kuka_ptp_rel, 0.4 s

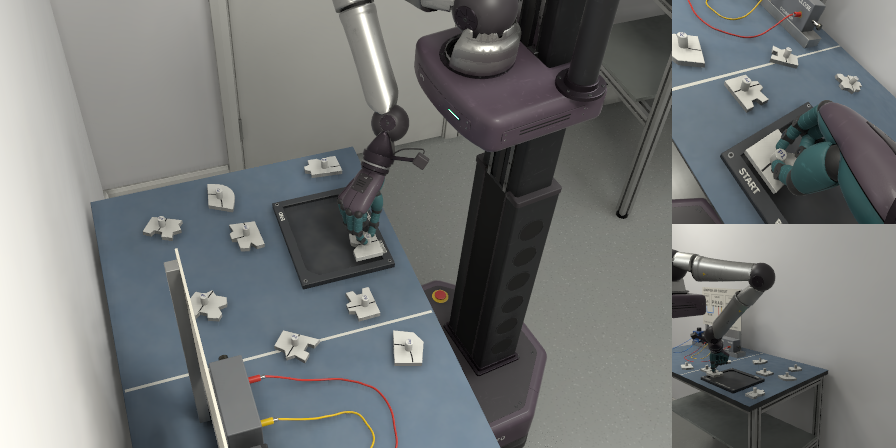R joints 69 95 20 126 -33 -36 -60, 285 22 58, -5 20 -98, 93 36 3, 1, tips 15 38 123, 19 63 125, 6 43 74, -10 40 66, -22 39 60. Torso joints 966. Camera 854 1058 1378, -29 -61 -74, -90 43 0

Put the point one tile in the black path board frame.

PTP_REL {A1 -0.21, A2 0.27, A3 0.01, A4 -0.19, A5 0.10, A6 -0.15, A7 -0.03}
GRIP(0.0)
